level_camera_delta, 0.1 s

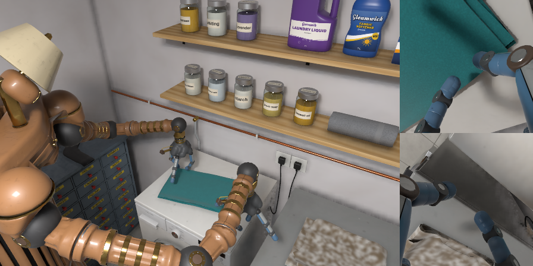R 156 1022 850, 0 100 0, 64 0 77, 41, tips 0 -31 179, 146 0 158, 0 29 178, -145 0 159. L -138 1088 1318, 0 100 0, -95 0 31, 30, tips 0 25 179, 146 0 157, 0 -25 179, -146 0 157. Camera 2014, -2 55 84, 100 3 0

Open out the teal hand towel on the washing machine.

R515497473500513500503t500499500i500500500m500502501r499500499 L508504512501502499501t500500500i500500499m500500501r500500499
